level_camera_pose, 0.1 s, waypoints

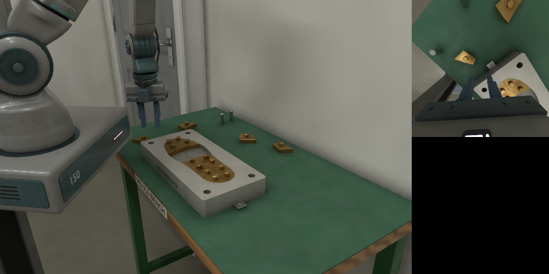R -177 367 954, 0 100 0, 100 0 -7, 30. Base. Camera 1231, -2 40 92, 100 4 0
R456592488500600500600500493030 B500500500

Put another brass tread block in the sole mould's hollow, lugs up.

R448593497500600500600500492030
